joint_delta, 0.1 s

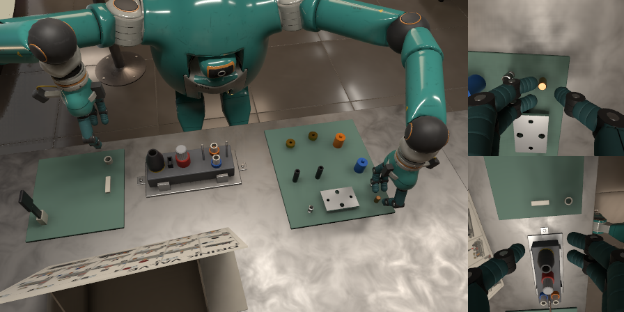R joints 118 87 -56 105 114 -112 -127, 446 -292 206, 0 1 -100, -100 1 0, 48, tips 0 -33 146, 12 32 146, -12 32 147. L joints 119 72 -89 70 -75 88 23, 615 350 47, -1 0 -100, 100 1 -1, 19, tips 0 18 145, 12 -18 147, -12 -17 146. Torso joints 377. Base. Camera 979 -81 821, -56 9 -82, 16 99 1

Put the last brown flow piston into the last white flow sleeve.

R500500500500500500500501t500500500i500499500m500500500 L497500500501499497501501t500500500i500500500m500500500 B500500500
